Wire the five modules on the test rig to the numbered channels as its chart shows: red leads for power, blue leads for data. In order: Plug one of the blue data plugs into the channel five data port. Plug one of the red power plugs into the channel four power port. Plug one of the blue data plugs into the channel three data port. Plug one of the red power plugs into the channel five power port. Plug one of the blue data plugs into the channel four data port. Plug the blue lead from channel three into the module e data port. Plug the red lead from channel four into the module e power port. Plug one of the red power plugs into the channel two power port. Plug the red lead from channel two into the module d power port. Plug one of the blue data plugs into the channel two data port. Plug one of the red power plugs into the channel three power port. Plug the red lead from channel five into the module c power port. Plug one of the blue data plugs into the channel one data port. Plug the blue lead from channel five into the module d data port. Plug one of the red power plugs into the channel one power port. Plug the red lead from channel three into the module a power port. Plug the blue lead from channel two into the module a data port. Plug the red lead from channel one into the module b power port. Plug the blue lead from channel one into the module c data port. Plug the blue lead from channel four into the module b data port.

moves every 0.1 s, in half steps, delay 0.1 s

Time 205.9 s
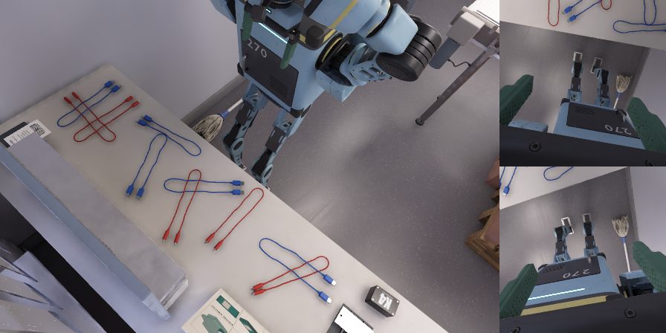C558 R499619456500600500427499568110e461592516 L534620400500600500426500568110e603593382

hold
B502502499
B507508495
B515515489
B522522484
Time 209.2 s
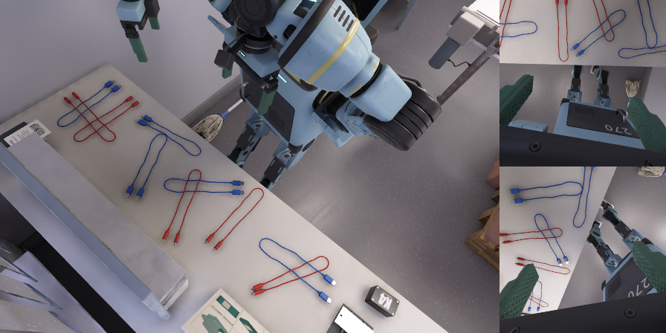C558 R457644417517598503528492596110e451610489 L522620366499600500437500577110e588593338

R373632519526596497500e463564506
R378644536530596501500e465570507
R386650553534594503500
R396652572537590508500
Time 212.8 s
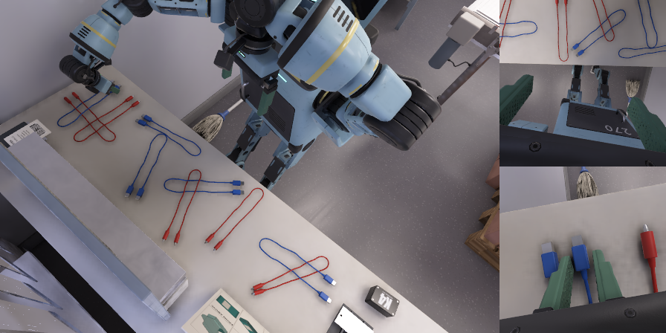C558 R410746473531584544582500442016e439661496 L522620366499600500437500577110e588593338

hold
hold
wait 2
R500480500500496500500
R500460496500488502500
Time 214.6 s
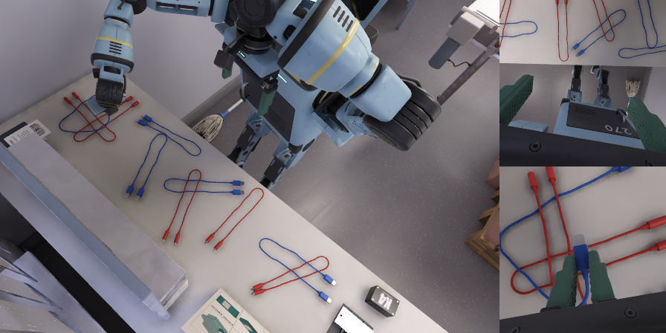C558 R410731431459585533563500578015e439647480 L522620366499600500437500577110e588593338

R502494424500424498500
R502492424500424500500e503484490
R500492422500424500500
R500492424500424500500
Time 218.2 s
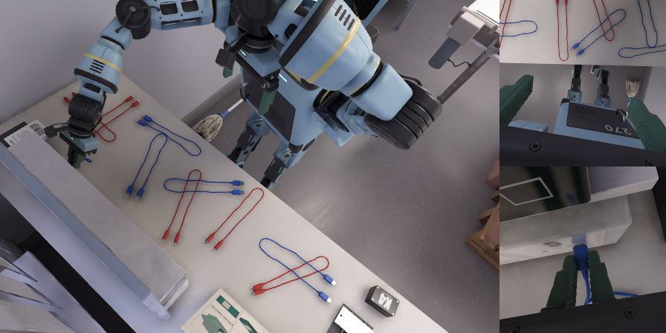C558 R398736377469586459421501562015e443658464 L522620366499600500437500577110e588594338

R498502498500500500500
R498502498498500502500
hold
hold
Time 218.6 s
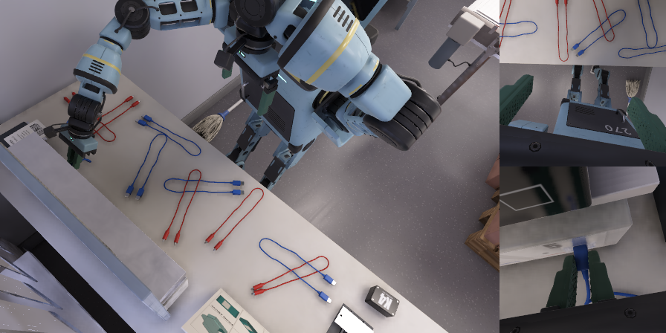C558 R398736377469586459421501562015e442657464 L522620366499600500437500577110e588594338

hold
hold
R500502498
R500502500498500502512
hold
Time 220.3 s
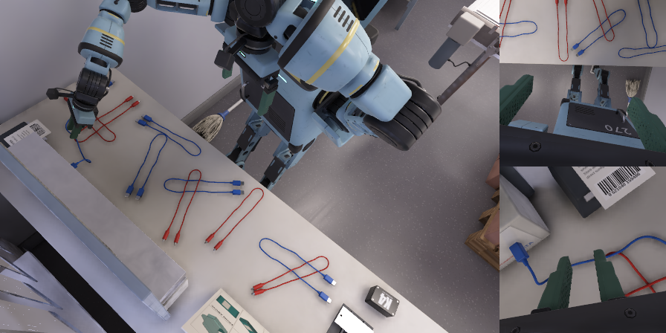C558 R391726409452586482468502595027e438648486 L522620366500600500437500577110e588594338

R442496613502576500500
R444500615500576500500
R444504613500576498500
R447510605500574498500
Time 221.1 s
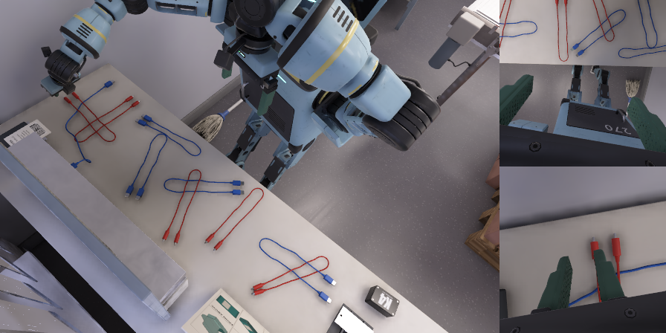C558 R371731449461587531563501578027e438655486 L522620366499600500437500577110e588594338

hold
hold
hold
R501516506498498496497
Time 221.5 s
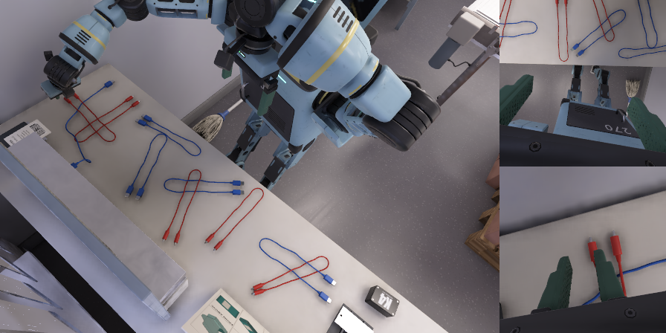C558 R371733449462587532566501575027e438656485 L522620366499600500437500577110e588594338

R501534512495500491495
R498546516493500491500e502520502
R499546512493500491500
R501540506
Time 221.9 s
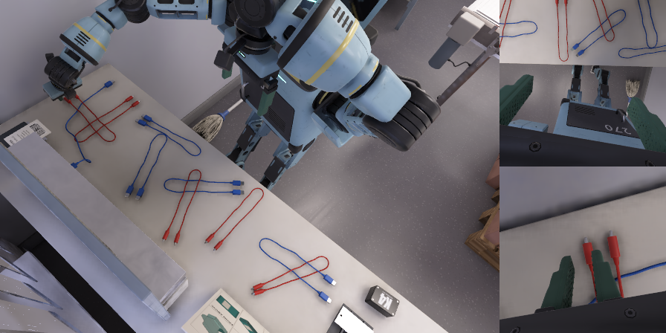C558 R371741452467590529566500575022e438660485 L522620366499600500437500577110e588593338

R502534502
R500516500
hold
R500500500
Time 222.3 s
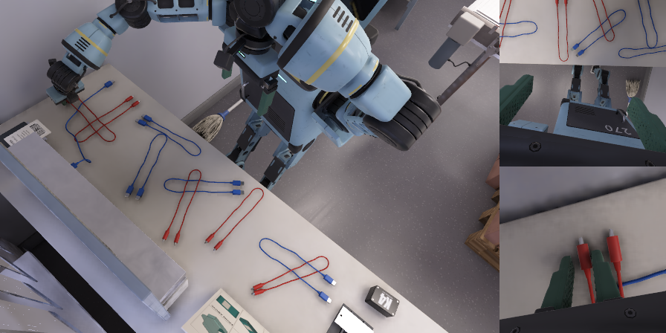C558 R371746452468591528566500575022e439663484 L522620366499600500437500577110e588593338

R500500500498500500478
hold
hold
hold
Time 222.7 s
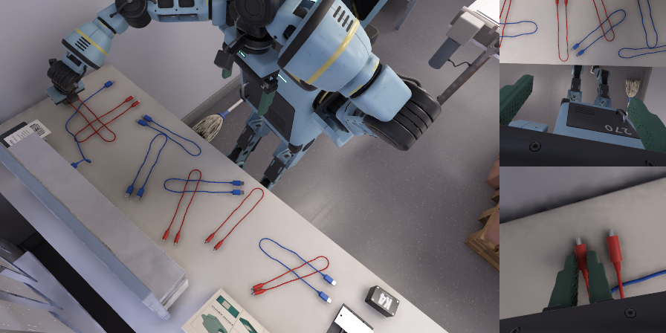C558 R371746452468591527566501575012e439663484 L522620366499600500437500577110e588593338

hold
hold
R500482500502496502500
R502462496502490502500
R514446479502480502500
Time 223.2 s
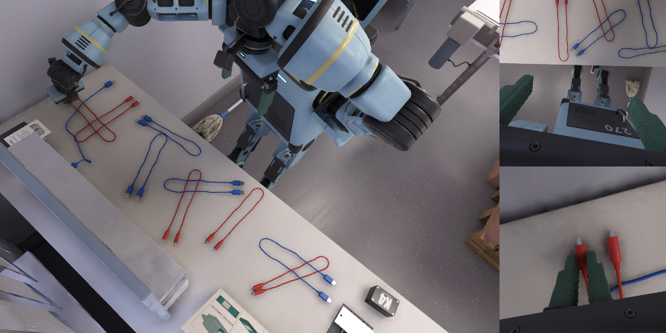C558 R371742452466590526563501578011e438660486 L522620366499600500437500577110e588593338

R532446461504470502500
R551460435504462502500
R563480416502458502500
R570492406502456502500
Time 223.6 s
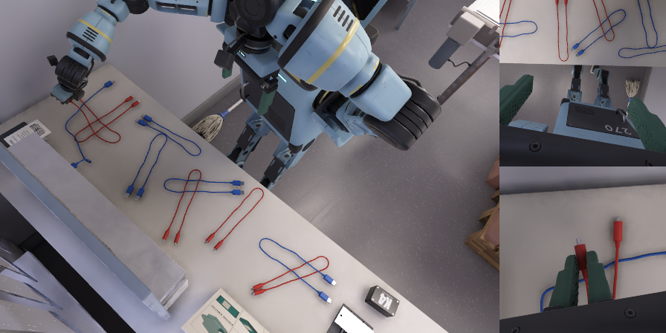C558 R381734439458589518540500592011e438653489 L522620366499600500437500577110e588593338

R572494407500458502500e501482474
R572494407500458500500
R572494407500458500500
R572494407500458502500
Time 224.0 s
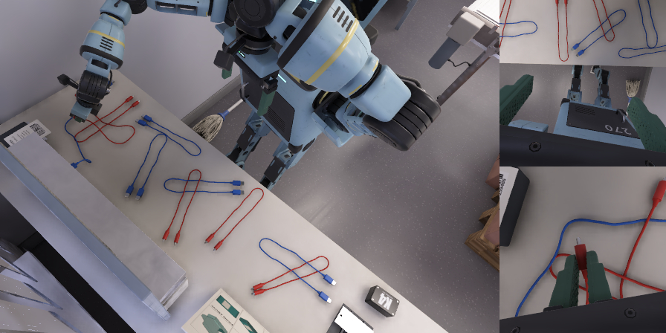C558 R396732419454589504509500600011e439650483 L522620366499600500437500577110e588594338

R571494409500458502500
R572492407500456502500
R572492407500456502500e509494449
R572494407500458502500e514492445
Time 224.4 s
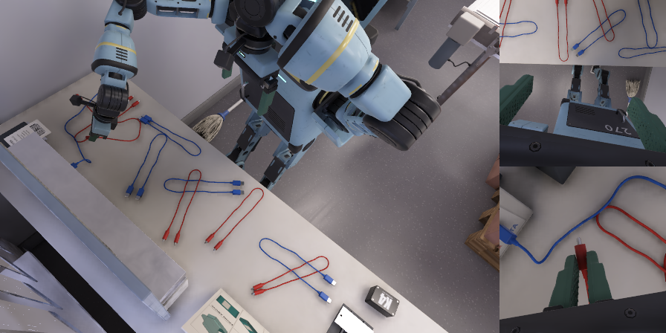C558 R410731401453588491481500598012e439649476 L522620366499600500437500577110e588594338

R572494407500458502500e516494445
R572494407500456502500
R571496409500456502500
R567494408498458502500
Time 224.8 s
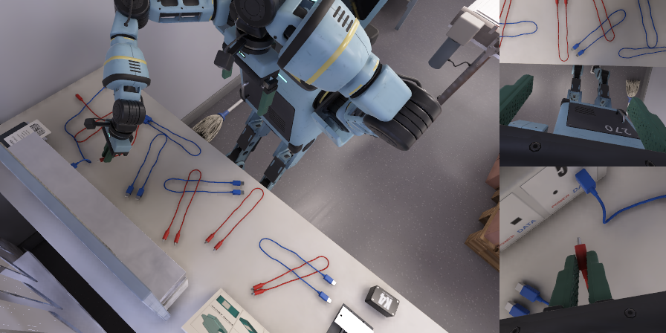C558 R427730379458587475447499585012e444648461 L522620366500600500437500577110e588593338

R561500410498460500500
R536518419498464500500
R509532433498468502500
R489536453498476500500
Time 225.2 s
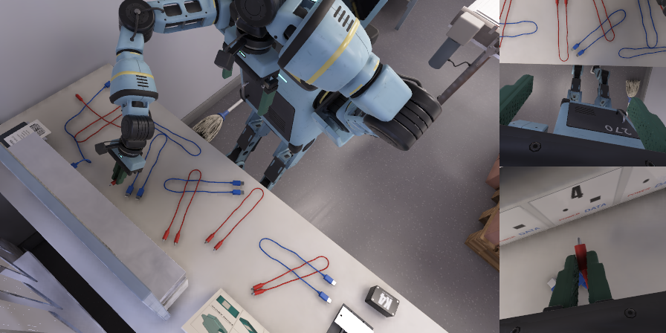C558 R435733361466587463426500568012e448653451 L522620366499600500437500577110e588593338

R483530472500486500500
R487516487
hold
hold
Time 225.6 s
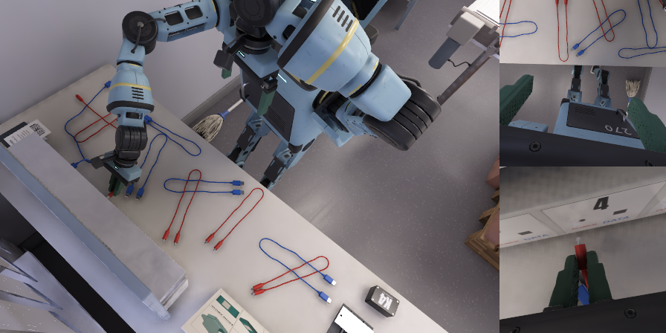C558 R433737357468587461422500563012e450657448 L522620366499600500437500577110e588593338

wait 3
R498500500
R494498499502500498500
R492496499504500496500
R492494499504500496500
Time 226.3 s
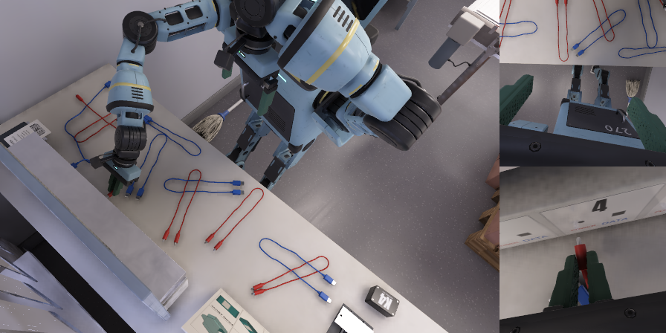C558 R432737357469587462422500563012e450657448 L522620366499600500437500577110e588593338

R492494499504502496500
R492494499504502496500
R492496497
R493500493500500498500
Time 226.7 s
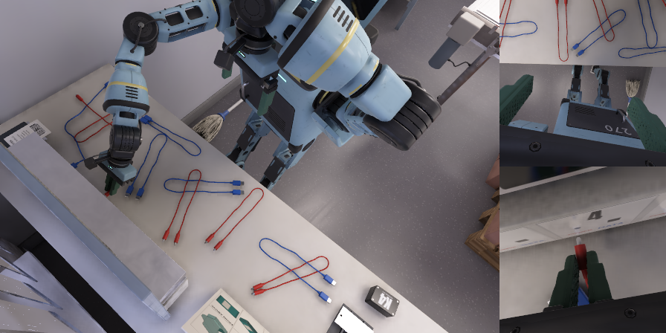C558 R431736357471589465423500563012e451657447 L522620366499600500437500577110e588593338

R493500491
R493500491
R493500491
R493500491
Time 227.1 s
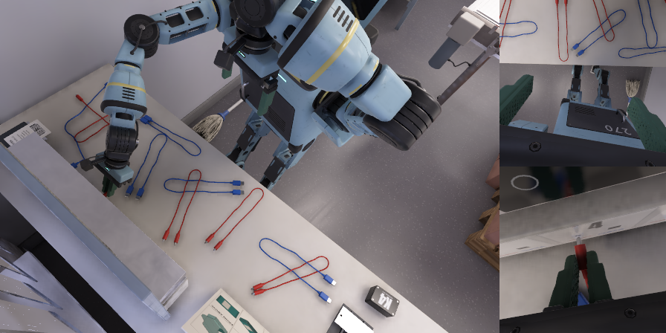C558 R429736355472589465423500563012e452658445 L522620366499600500437500577110e588593338

R491500491
R491500489
R489500487
R485500484
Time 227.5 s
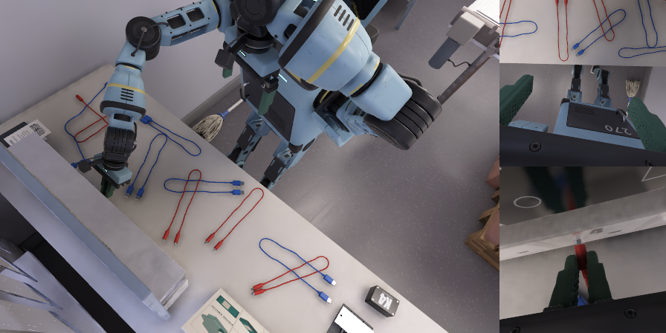C558 R428735355472590466423500564011e453659444 L522620366499600500437500577110e588593338

R484500482
R484500480
hold
R498502498498500500500
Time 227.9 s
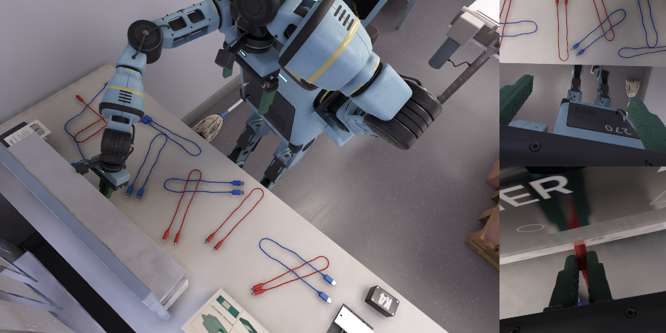C558 R427736354473590467423500563011e454660442 L522620366499600500437500577110e588593338

R498500498498500502500
hold
hold
hold
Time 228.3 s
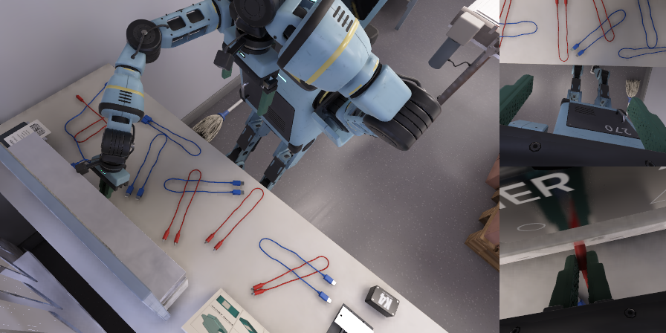C558 R427736354472590467423500563011e453660443 L522620366499600500437500577110e588593338

hold
R498498498496500502500
R500498498496500502516
hold
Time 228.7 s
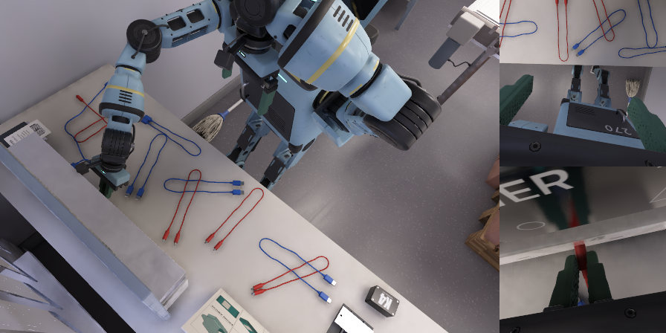C558 R427736354472590466423500563011e453659443 L522620366499600500437500577110e588593338

R500500500
hold
R500498502
R505486509
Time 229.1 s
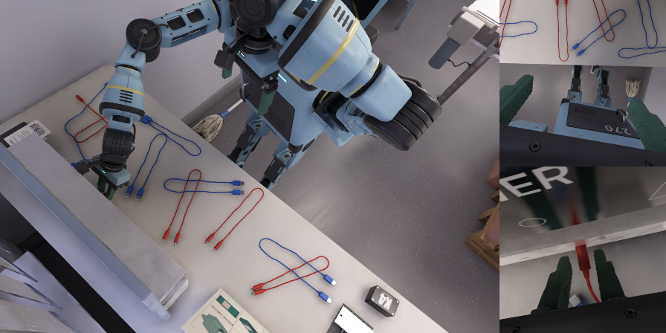C558 R427736353472589465423500563027e453659444 L522620366499600500437500577110e588593338

R513474515500498500500
R528460525500494502500
R545456531498484502500
R565466529496468504500
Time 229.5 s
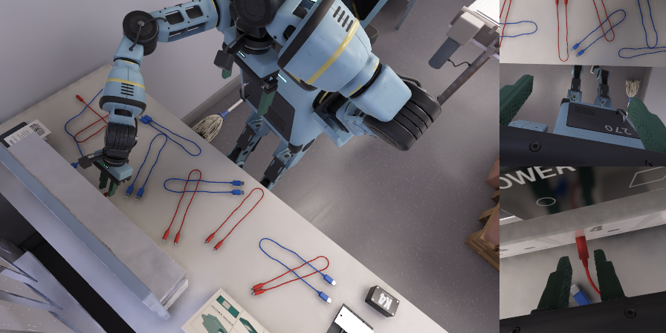C558 R430731357472589464421500562027e450654448 L522620366499600500437500577110e588593338

R584488525493452505500
R583510516494448503500
R565528511494454501500
R538536506498470502500
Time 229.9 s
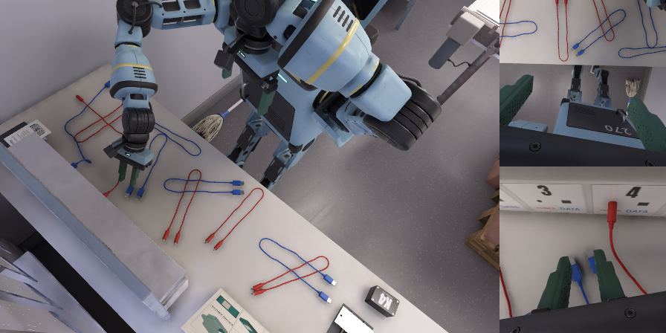C558 R448728362484586452405500532027e445651458 L522620366499600500437500577110e588593338

R512534503500486500500
R500520500
R500508500
hold
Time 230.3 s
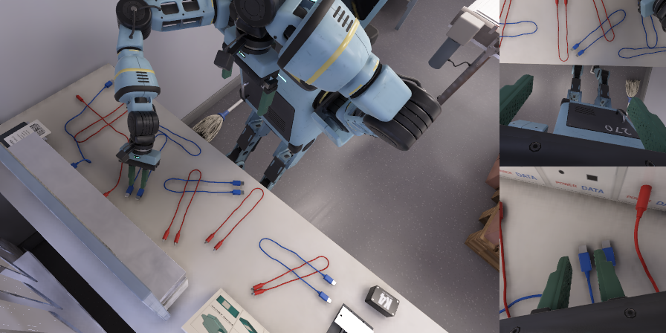C558 R451733363489586450402500522027e445654458 L522620366499600500437500577110e588593338

hold
R500516500500502500500
R502534500500504500497
R502546502500504500500
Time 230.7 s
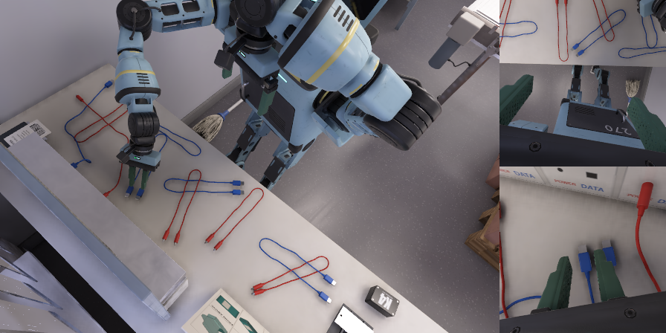C558 R451737363488586450403500523027e445656457 L522620366499600500437500577110e588593338

R502546502
R502542500500502500500
R502532500
R500516500
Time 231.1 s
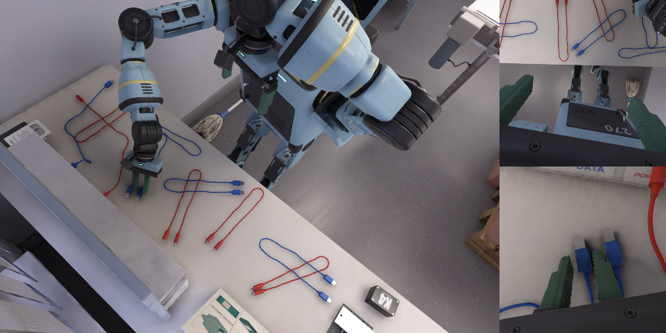C558 R452745363487586450403500525024e446661456 L522620366499600500437500577110e588593338

hold
hold
R500500500500500500476
hold
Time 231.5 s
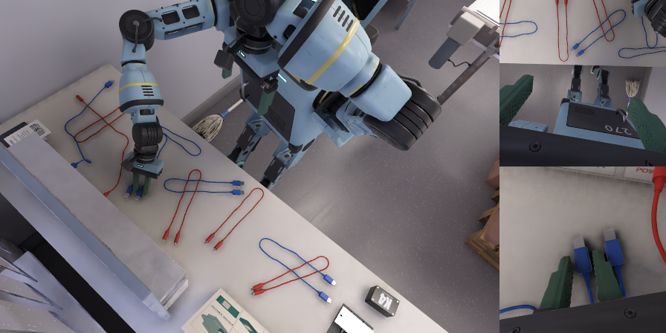C558 R452746363487586450403500525016e446662456 L522620366499600500437500577110e588593338

hold
hold
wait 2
R500484500
R500466500500502500500e498472502
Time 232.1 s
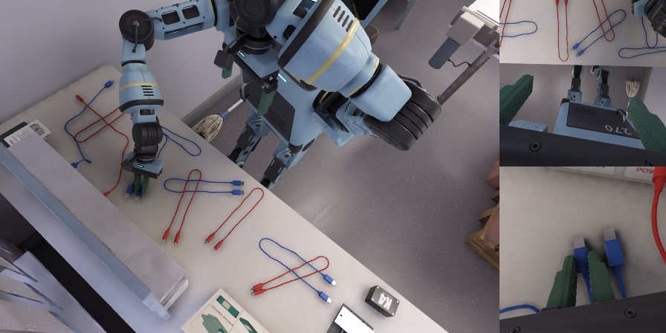C558 R452746363487586450403500525015e446661456 L522620366499600500437500577110e588593338

R499444492500510500500
R500434482500522500500
R499442466500540498500
R497460451500554498500
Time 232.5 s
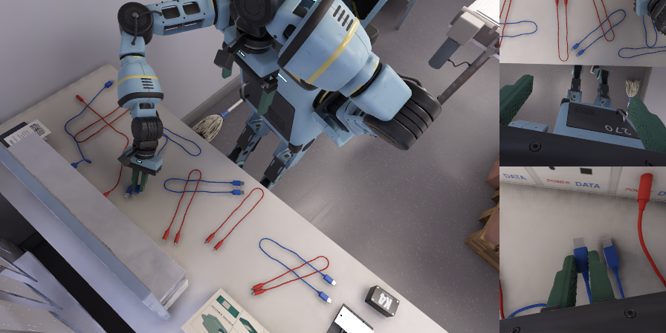C558 R451734360481586452407500536015e447654453 L522620366499600500437500577110e588593338

R487494446500546500500
R477522449500530500500
R476532463500516500500
R482526476
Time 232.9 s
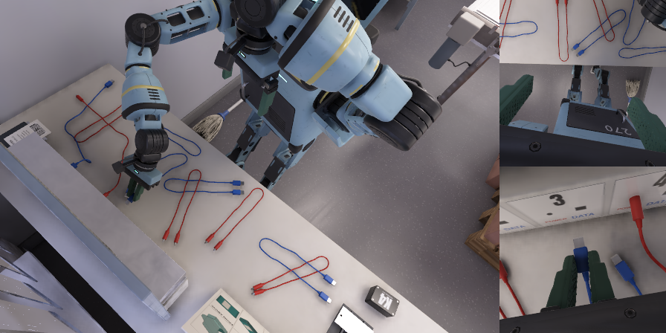C558 R448734350469586460421500562015e455659441 L522620366500600500437500577110e588593338

R489514489
hold
R500500500500500500500
hold
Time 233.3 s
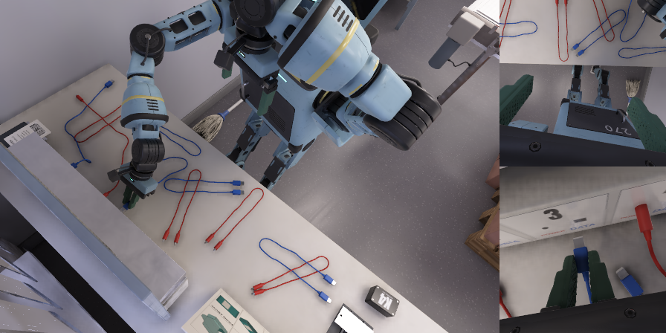C558 R446736347468586460422500562015e456660440 L522620366499600500437500577110e588593338

R500500500
R496498498
R490496495498502502500
R488496495
R488496495498500502500
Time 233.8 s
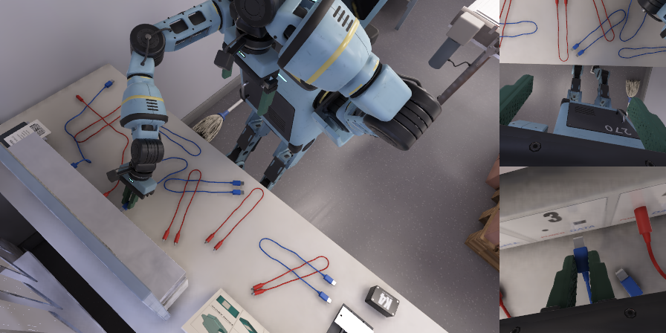C558 R445736347467586460423500563015e456660439 L522620366499600500437500577110e588593338

R490496495498500504500
R490496495
R491498493
R493500491
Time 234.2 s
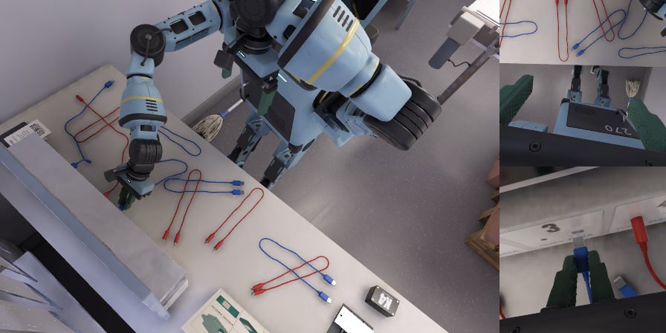C558 R443735346466585459423499563015e457660439 L522620366499600500437500577110e588593338

R493500491
R493500491
R493500491
R491500491
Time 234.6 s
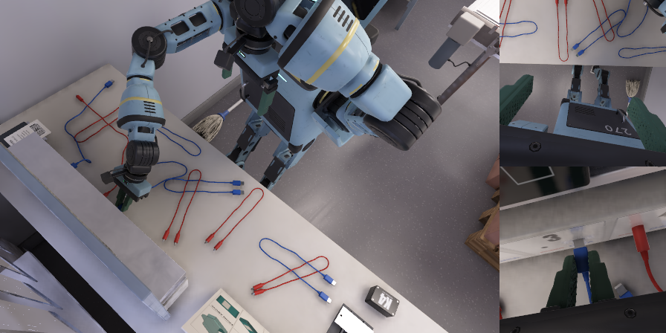C558 R441735344466585459423499563015e458661437 L522620366499600500437500577110e588593338

R489500489
R489500487
R487500487
R485500484
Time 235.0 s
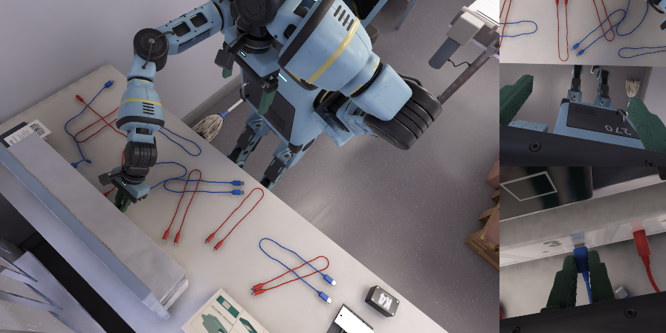C558 R441735343466585460423499563015e459662436 L522620366499600500437500577110e588593338

R484500480
R486500482
R498502498498500502500
hold
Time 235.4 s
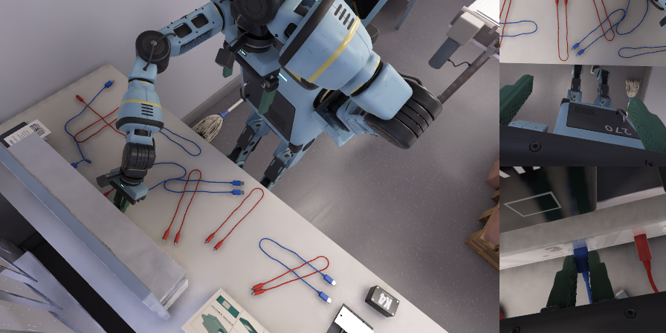C558 R440735342467586461423499564015e460662435 L523620367499600500437500577110e588593338

hold
hold
hold
hold
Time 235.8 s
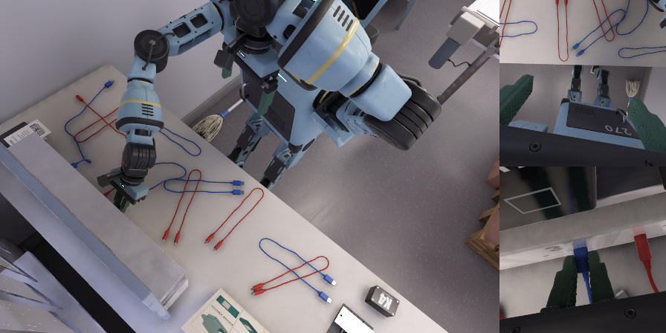C558 R440735342466585460423499564015e459662436 L522620366499600500437500577110e588593338

R498500498496500502500
R500500500496500502512
hold
hold
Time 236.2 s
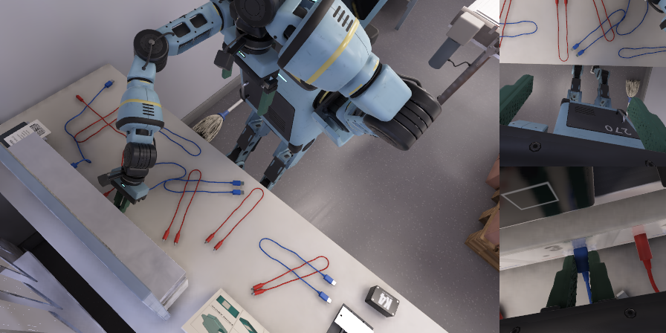C558 R440735342465584459423499564026e459662436 L522620366499600500437500577110e588593338

hold
R502500502
R509486511
R516470524500502500500
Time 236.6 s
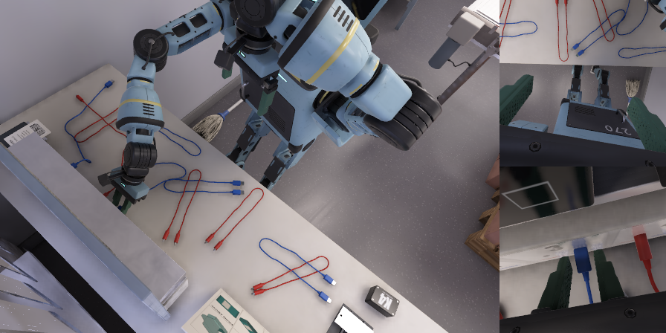C558 R440735343465584459423500564027e458661437 L522620366499600500437500577110e588593338

R519458546500514498500
R517460570500532498500
R504472585500554498500
R493490594502570498500
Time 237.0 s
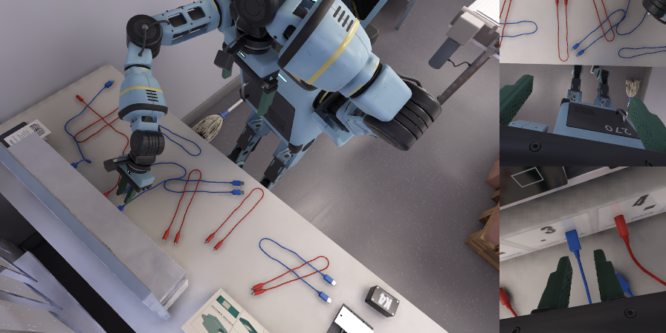C558 R444727354460584465434500575027e452653445 L522620366499600500437500577110e588593338

R486500595502576498500
R485502593500578498500
R482502595500580498500
R484504595500580496500
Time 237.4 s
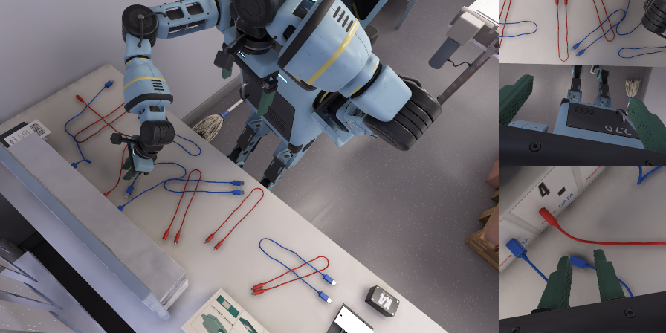C558 R441726374448585491484501599027e450652448 L522620366499600500437500577110e588593338

R484504595500578496500
R484504595500578498500
R484502595500578498500
R486502595500578498500
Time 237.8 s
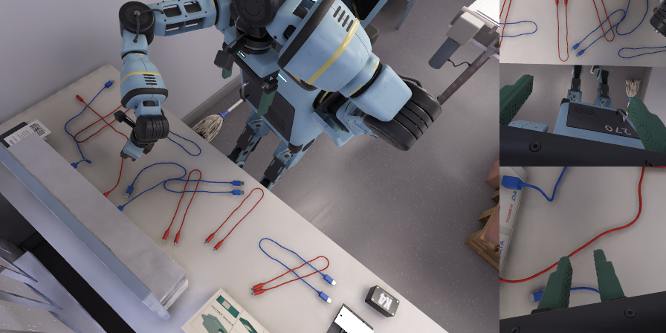C558 R438727394453586520541502591027e446654455 L522620366499600500437500577110e588593338

R484502595500578498500e482504542
R484504595500578498500
R485502593500578498500
R485502593500578498500
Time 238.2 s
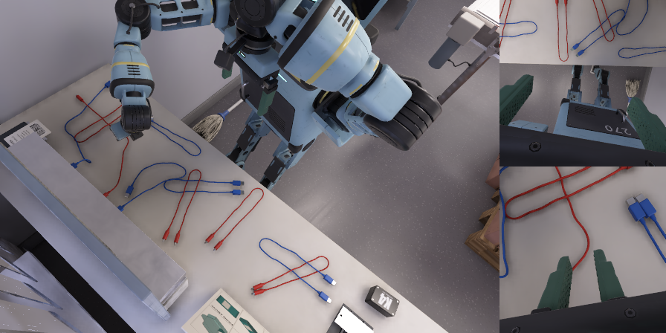C558 R434727415472587541584501554027e442655466 L522620366499600500437500577110e588593338

R483500593498578498500
R485502593498576498500
R484504595500576498500
R485504591500576500500
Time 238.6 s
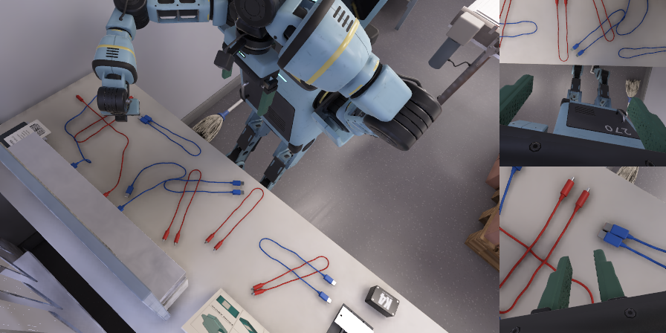C558 R431727435500587549600500499027e439657483 L522620366499600500437500577110e588593338

R486512583500574500500
R489522571500566500500
R494534544500548498500e502510538
R497538514500528500500
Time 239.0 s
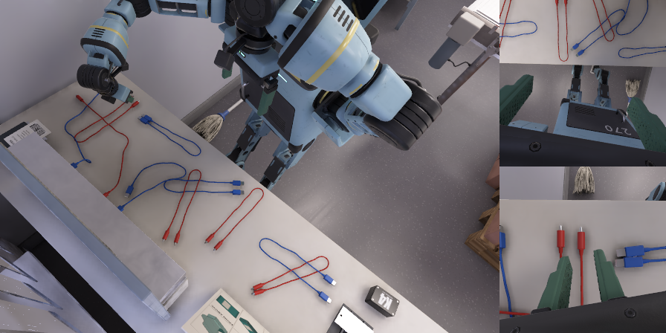C558 R429731452525587542586500450027e439660498 L522620366499600500437500577110e588593338

R498526500500512500500
hold
hold
hold
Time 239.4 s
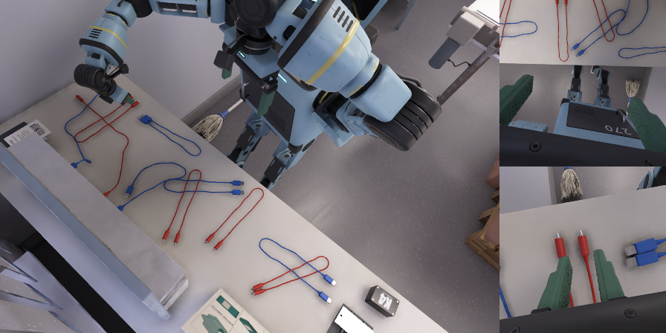C558 R428735452529587540582499442027e439661497 L522620366499600500437500577110e588593338

R507512509500500500497
R512524517502500500495
R514536521502502500500
R512540517
